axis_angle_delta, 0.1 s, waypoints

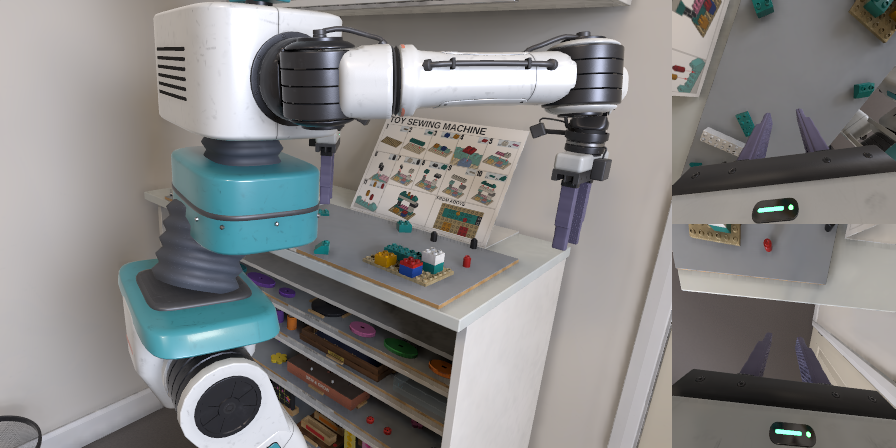R 586 -239 103, 0 0 -100, 97 24 0, 44. L 350 256 86, 0 0 -100, -58 -81 0, 45. Base. Camera -243 -771 395, 50 81 -30, 86 -51 5

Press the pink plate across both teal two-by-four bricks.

right position: 0.0 0.0 -0.1; rotation: -0.94 -0.32 -0.07 0.1
left position: -1.3 9.3 -0.2; rotation: 0.01 0.01 1.00 13.3
base: -0.1 0.0 0.0
